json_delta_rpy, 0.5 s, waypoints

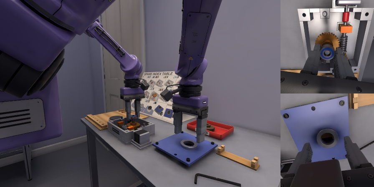R 462 -257 63, 0 0 -100, -2 -100 0, 70. L 418 -14 78, 0 0 -100, -98 21 0, 30. Base. Camera 86 -498 253, 61 78 -14, 79 -61 -2

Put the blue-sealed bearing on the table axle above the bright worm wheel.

{"right": {"position": {"x": -0.5, "y": 0.1, "z": -0.9}, "rotation": {"roll": -0.1, "pitch": 0.3, "yaw": 0.2}}, "left": {"position": {"x": 0.0, "y": 0.0, "z": -14.0}, "rotation": {"roll": -0.2, "pitch": 0.1, "yaw": 0.1}, "grip": 0.22}, "base": {"forward": 0.4, "left": 0.0, "turn_left": 0.0}}
